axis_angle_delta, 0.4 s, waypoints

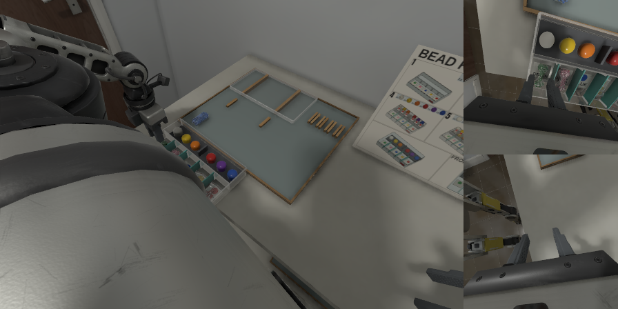R 350 -112 944, -4 50 -86, 100 9 0, 48. L 199 530 864, 1 0 -100, 13 -99 0, 26. Base. Head 50 53. Camera 87 57 1343, 39 46 -80, 77 -64 0

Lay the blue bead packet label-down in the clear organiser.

right position: 0.0 0.0 0.0
left position: 14.5 1.7 -0.1; rotation: -0.13 -0.05 -0.99 1.7
base: 0.0 0.0 0.0
